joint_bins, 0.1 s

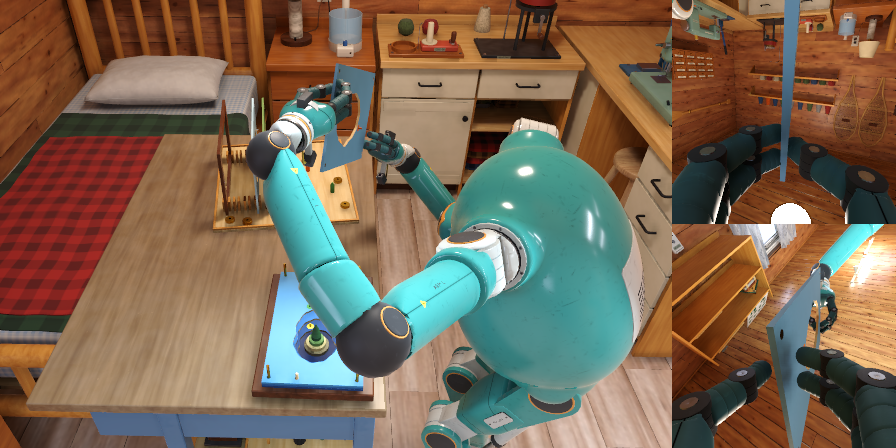R joints 30 4 8 130 -70 54 47, 402 -64 1120, 21 77 60, -98 13 18, 20, tips 0 -19 146, 12 18 147, -12 18 147. L joints 90 108 -35 113 11 51 27, 374 152 1337, 5 -100 0, 100 5 0, 0, tips 0 9 144, 12 -7 146, -12 -7 146. Torso joints 414. Base. Camera -21 974 1765, 34 -71 -62, -90 -43 0

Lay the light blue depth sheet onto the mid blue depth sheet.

128 128 128 128 128 128 128 40 128 128 128 128 128 128 128 128 128 128 128 128 128 128 128 128 0 128 128 128 128 128 128 128 128 128 128 128 128 128
